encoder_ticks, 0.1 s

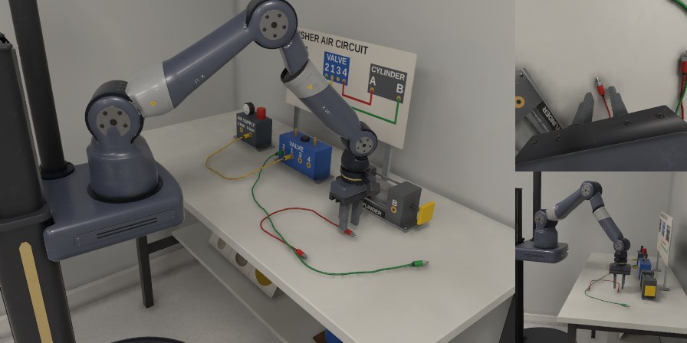R joints 24 65 71 0 44 61, 542 -216 815, 0 0 -100, -100 -8 0, 30. Torso joints 565. Base. Camera -207 -975 1460, 48 76 -44, 85 -53 1
2323,2787,2858,2048,2550,2747,30,565,0,0,2048

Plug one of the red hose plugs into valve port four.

2323,2810,2848,2051,2536,2747,30,565,0,0,2048
